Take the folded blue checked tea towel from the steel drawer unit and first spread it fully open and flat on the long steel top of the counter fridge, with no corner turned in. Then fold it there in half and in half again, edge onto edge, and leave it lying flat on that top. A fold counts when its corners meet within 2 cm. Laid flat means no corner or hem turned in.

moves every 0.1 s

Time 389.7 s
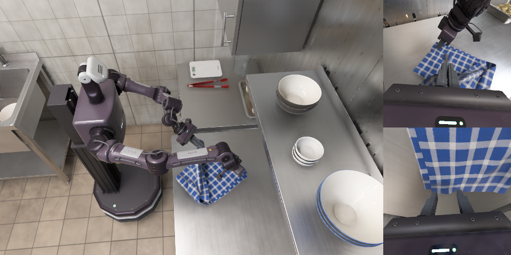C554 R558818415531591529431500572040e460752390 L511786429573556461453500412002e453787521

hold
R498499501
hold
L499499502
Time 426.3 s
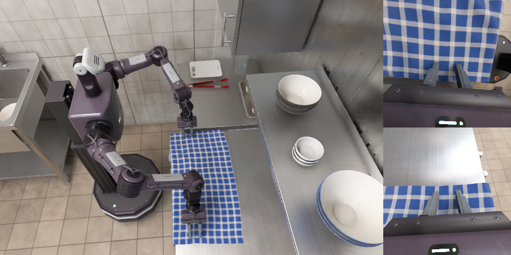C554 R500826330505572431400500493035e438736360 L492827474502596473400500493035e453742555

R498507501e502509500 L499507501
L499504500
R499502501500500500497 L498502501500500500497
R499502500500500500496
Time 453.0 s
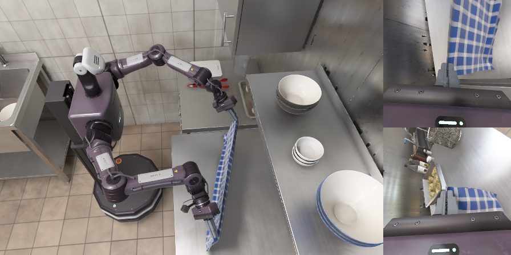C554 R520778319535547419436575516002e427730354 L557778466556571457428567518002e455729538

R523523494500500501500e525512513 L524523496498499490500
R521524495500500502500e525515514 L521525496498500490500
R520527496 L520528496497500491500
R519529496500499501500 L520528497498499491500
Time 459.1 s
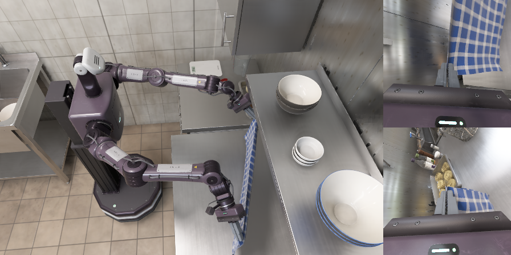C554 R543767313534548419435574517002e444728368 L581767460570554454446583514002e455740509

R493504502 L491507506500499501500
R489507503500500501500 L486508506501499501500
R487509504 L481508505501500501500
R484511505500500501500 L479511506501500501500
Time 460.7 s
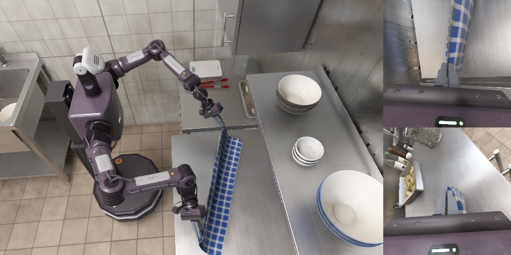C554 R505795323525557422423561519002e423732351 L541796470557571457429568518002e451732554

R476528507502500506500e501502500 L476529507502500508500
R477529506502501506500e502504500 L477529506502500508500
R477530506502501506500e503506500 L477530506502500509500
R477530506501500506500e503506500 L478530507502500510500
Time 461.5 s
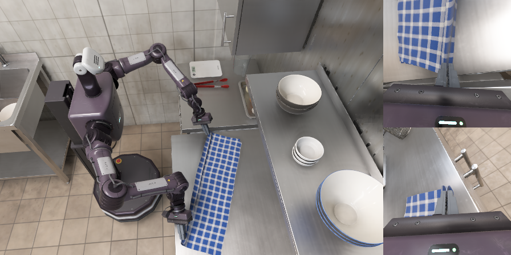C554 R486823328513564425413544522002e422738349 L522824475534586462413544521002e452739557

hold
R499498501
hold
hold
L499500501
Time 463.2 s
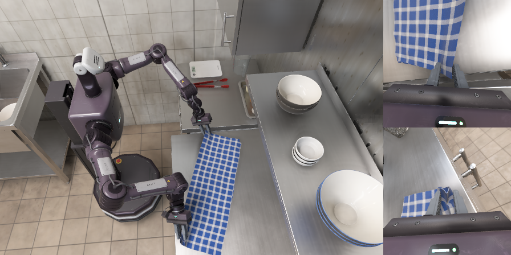C554 R485823328513565426413543523025e422739349 L521824475534587463413543522025e452739556

R499491501511497502500e475510489 L499489501
R499489500513496501500e473513489 L498486501
R499488499512496500500e476512491 L498485500
R500487500510497499500e483507495 L499486501
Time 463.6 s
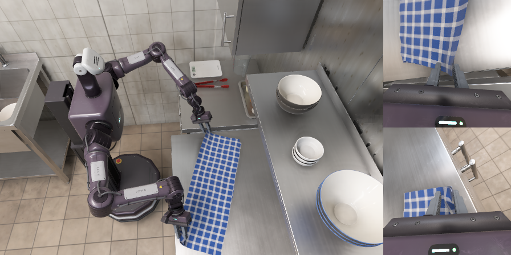C554 R486819328516578439411538525025e409745344 L521819475534587463413544522025e452737557

R499488500508498499500e487503497 L499486501
R500488501506498498500e490503499 L499486501
R501488502504497497500e491503499 L499486501
R503489504503495498500e494503499 L498487502
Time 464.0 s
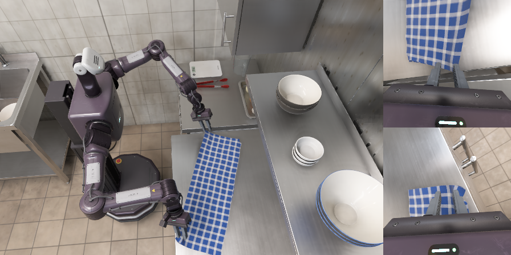C554 R486814328520583448411537525025e403747342 L521813475534587463413543522025e451734557

R505489508503492499503e498502500 L498487504
R510488516505487502500 L497489508
R515488524506482504506 L496491511
R520489530506477506500 L496493513
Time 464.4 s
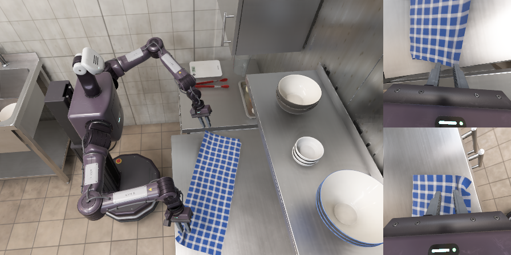C554 R491810335527587459406534510025e402747342 L520808478534587463413544522025e449731560

R523490534506473507509 L495494514
R524490536504472507500 L494494514
R524489536501472506500 L494494515
R524489536498473506500 L494494515
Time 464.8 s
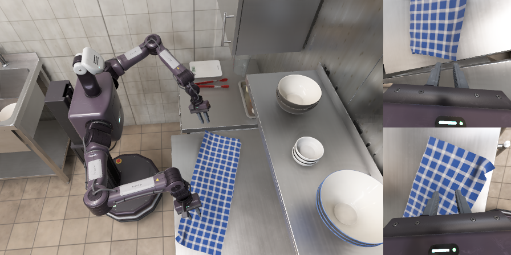C554 R502805350530592477407523471034e411738345 L518806484534587463413544522025e446730565

R524489536496473505505 L495494515
R524490536494474504500 L495494515
R523491536493476504500 L494494515
R523492538492478503500 L494494514
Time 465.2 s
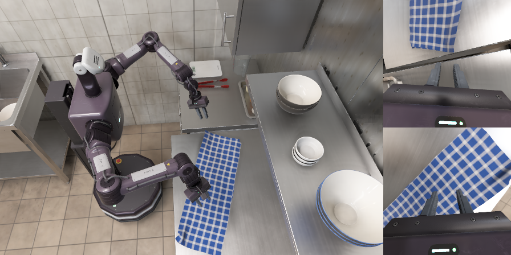C554 R514802366531593481425512435039e424729352 L516803490534587463413544522025e442729570

R522494540492480502500 L495494513
R521497541493481502500 L496495510
R521499542494481501503 L497496508
R520502544495481501500 L497497505
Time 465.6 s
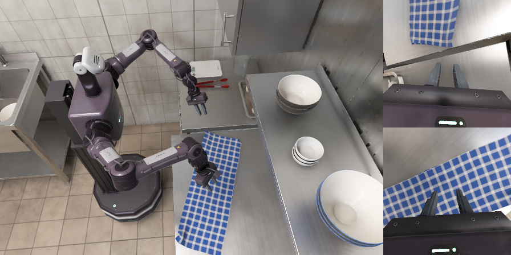C554 R523800382534592480445502416039e436723363 L515801494534586463413544522025e440729574

R519504546496481501500 L498498503
R519506548498481501500 L499498502
R518507548500480500500e521499526 L499498502
R518507548501479500500 L499498502
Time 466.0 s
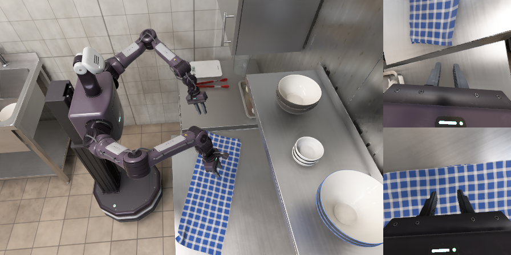C554 R533804405538592488476497403042e446722374 L515801495534587463413543522025e439728574

R518507548500479500500 L498497502
R518508548500479500500
R518509549501478500500 L499498502
R518508549502477499500 L499498502
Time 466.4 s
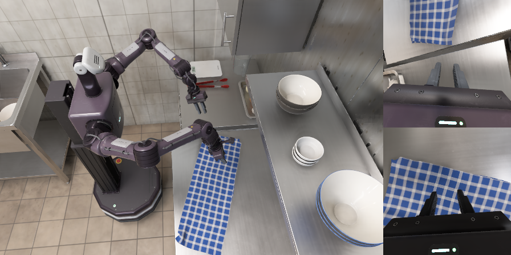C554 R541807424539592499505497400042e454724386 L515800496534587463413544522025e439728575

R518508548502477499500 L499497502
R518508547502477498500
R518508546502478498500 L498498501
R517511539501481498500 L498498501
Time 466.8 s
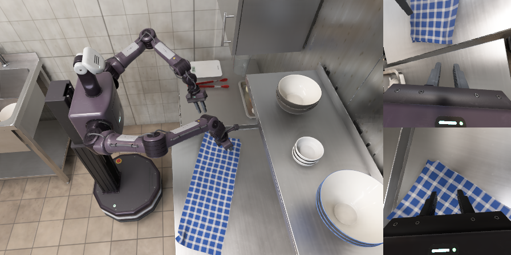C554 R551812448536591517544500410042e461729399 L515799497534587463413544522025e438728575

R515516530501486498500
R513521519501493499500 L499499500
R511522510
R506513503
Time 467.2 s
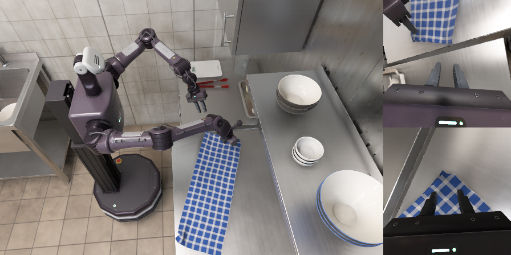C554 R557821459535591523555500417042e465738412 L515799497534587463413544522025e438728575

hold
R498499498
hold
hold
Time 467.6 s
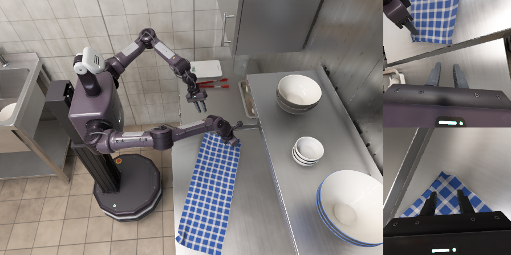C554 R558822459535591523555500417042e465738412 L515799497534587463413544522025e438728575

hold
R498500498 L499500499
hold
hold
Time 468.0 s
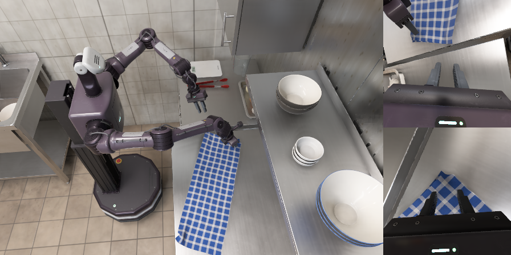C554 R558822458535591523555500417042e465739412 L515799497534587463413544522025e438728575

hold
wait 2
R500501500
R501503501
R501504501
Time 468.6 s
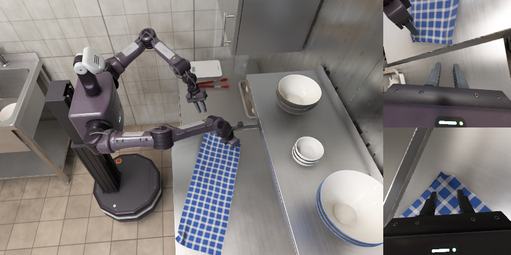C554 R558823458535591523555500417042e465739413 L515799497534587463413544522025e438728575

R501504501
R500504501
R498504500
R498503499
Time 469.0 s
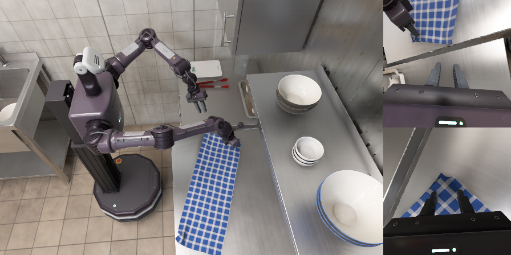C554 R559825459535591523555500417042e465741415 L515799497534587463413544522025e438728575

R498503499
R498503499
R498504499
R498504499500500500497
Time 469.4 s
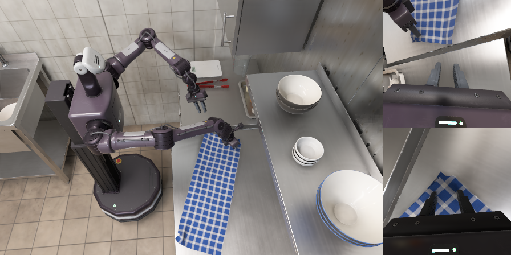C554 R559827459535591523555500417042e465742415 L515799497534587463413544522025e438728575

R498504499
R498503499
R498499499500500500496
R498499499500500500510
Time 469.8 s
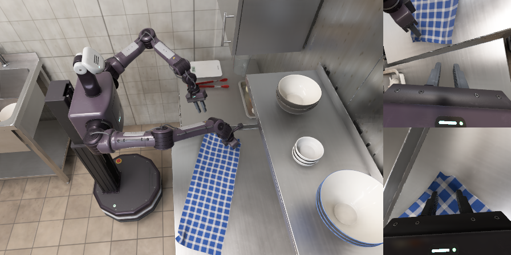C554 R559827459535591523555500417038e466743415 L515799497534587463413544522025e438728575

hold
hold
R498499499500500500497
hold
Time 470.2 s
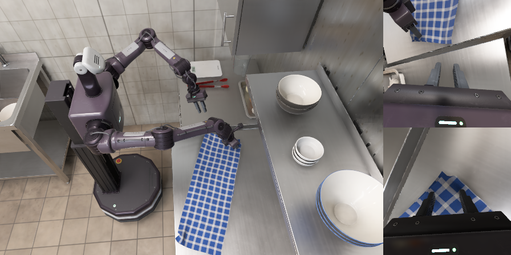C554 R559827459535591523555500417051e465743415 L515799497534587463413544522025e438728575

R498500499500500500490
R498500499501500500490
R498499499501500500490
R497499499500500500490
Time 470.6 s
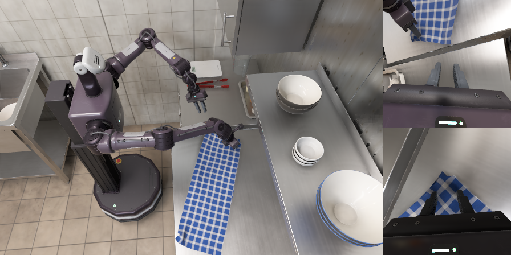C554 R559827459535591524555500417041e465743415 L515799497534587463413544522025e438728575

R498500500500500500490
R498500500500500500490
R498499500500500500490
R498499499500500500490
R498500499500500500490
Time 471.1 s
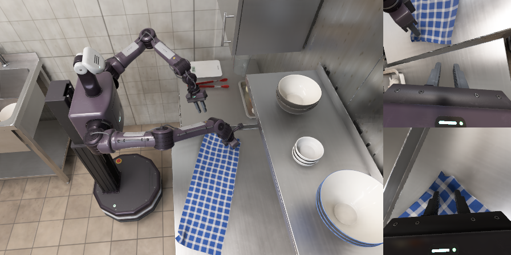C554 R559827459535591523555500417031e466743415 L515799497534587463413544522025e438728575

R498500499500500500490
hold
R498499500500500500490
R498499500500500500490
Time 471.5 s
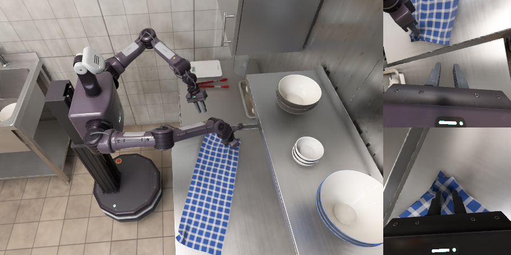C554 R559827459535591523555500417021e465743415 L515799497534587463413544522025e438728575

R498500499500500500490
hold
hold
hold
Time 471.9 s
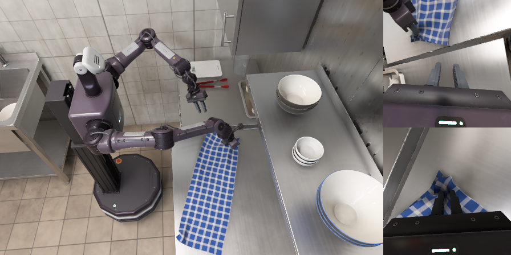C554 R559828459535591523555500417011e465743415 L515799497534587463413544522025e438728575

R498499499500500500494
R498499500500500500494
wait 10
R498500499
hold
hold
hold
hold
hold
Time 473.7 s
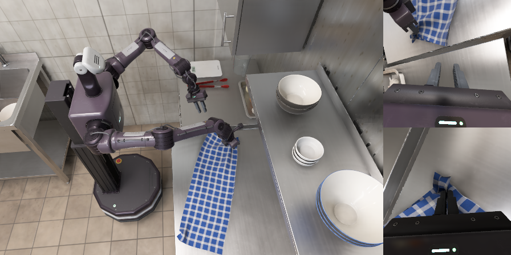C554 R559827459535591523555500417003e466743415 L515799497534587463413544522025e438728575

hold
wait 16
R497492498503499495500
R497485498506499490500
R497481497508500487500
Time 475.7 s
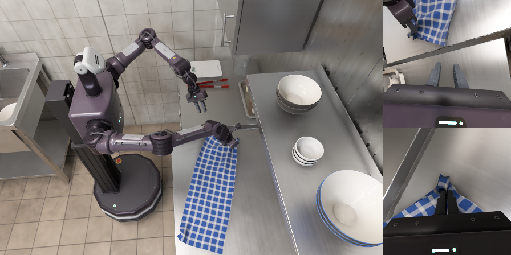C554 R559824459544585528556499417002e465740406 L515799497534587463413544522025e438728575

R496481498509500488500
R497487499507500493500
hold
hold
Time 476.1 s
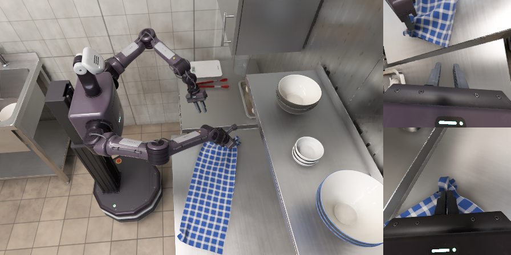C554 R558820458551579535556501417002e462739395 L515799497534587463413544522025e438728575

hold
hold
hold
hold
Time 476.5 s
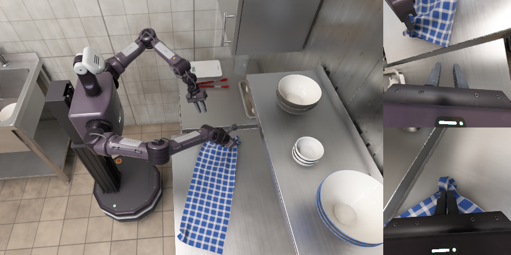C554 R558820458551579535556501417002e462739395 L515799497534587463413544522025e438728575

R499498500
R499498500
hold
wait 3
L509497496493490504500
